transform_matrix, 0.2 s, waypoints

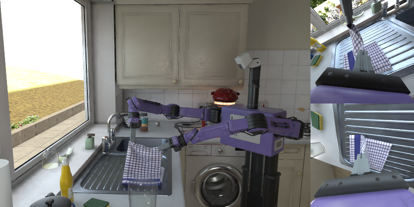R 653 -399 201, 26 24 -94, -45 -83 -33, 2. L 544 -281 154, 55 -73 -41, -80 -33 -49, 3. Camera 1502 753 634, -66 -74 -15, -75 66 0
right matrix: 0.856 -0.448 0.258 0.653 -0.506 -0.830 0.236 -0.399 0.108 -0.332 -0.937 0.201; gripper: 0.002
left matrix: -0.219 -0.804 0.553 0.544 -0.602 -0.335 -0.725 -0.281 0.768 -0.492 -0.410 0.154; gripper: 0.003

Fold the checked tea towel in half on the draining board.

right matrix: 0.761 -0.472 0.445 0.680 -0.588 -0.792 0.166 -0.375 0.274 -0.388 -0.880 0.229
left matrix: -0.135 -0.792 0.596 0.569 -0.530 -0.451 -0.718 -0.256 0.837 -0.413 -0.359 0.201; gripper: 0.001
